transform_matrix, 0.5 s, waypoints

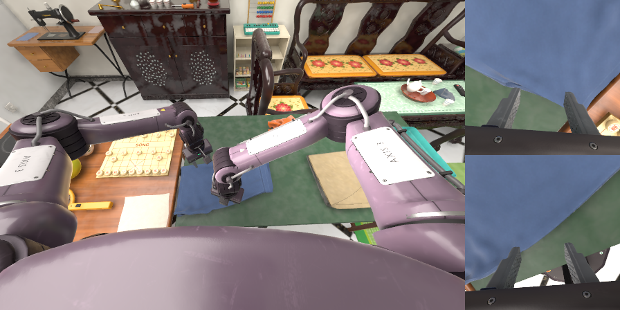R 317 32 881, 7 4 -100, -28 -96 -6, 56. L 479 157 890, 4 -1 -100, -55 83 -3, 56. Base. Head 2 58. Camera 126 4 1517, 53 2 -85, 4 -100 0
right matrix: 0.958 -0.279 0.066 0.317 -0.282 -0.959 0.039 0.032 0.052 -0.056 -0.997 0.881; gripper: 0.056
left matrix: -0.831 -0.554 0.040 0.479 -0.555 0.832 -0.014 0.157 -0.025 -0.033 -0.999 0.890; gripper: 0.056
base: 0.000 0.000 0.000
head: 0.037 1.004

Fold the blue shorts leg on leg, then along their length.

right matrix: 0.999 0.039 -0.005 0.314 0.040 -0.999 0.001 0.086 -0.005 -0.002 -1.000 0.845
left matrix: -0.999 -0.040 -0.001 0.537 -0.040 0.999 0.001 0.093 0.001 0.001 -1.000 0.846
head: 0.038 1.004
